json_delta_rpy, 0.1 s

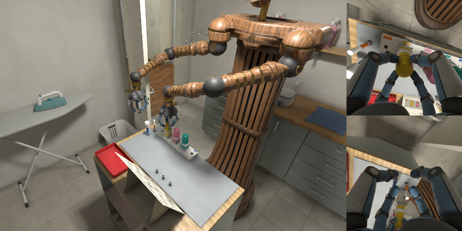R 539 -597 193, 0 0 -100, -92 40 0, 47, tips 0 -33 179, 34 0 178, 0 34 179, -33 0 179. L 460 -324 156, 0 0 -100, -89 46 0, 45, tips 0 32 178, 32 0 178, 0 -33 178, -33 1 178. Base. Camera 1236 554 1058, -56 -60 -57, -74 67 2

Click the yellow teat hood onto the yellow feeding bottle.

{"right": {"grip": 0.23, "thumb": {"thumb_x": 0.0, "thumb_y": -3.1, "thumb_z": 2.2}, "index": {"index_x": 5.5, "index_y": 0.0, "index_z": 2.8}, "middle": {"middle_x": -1.0, "middle_y": 5.1, "middle_z": 2.3}, "ring": {"ring_x": -4.7, "ring_y": -0.5, "ring_z": 2.6}}, "left": {"grip": 0.26}}
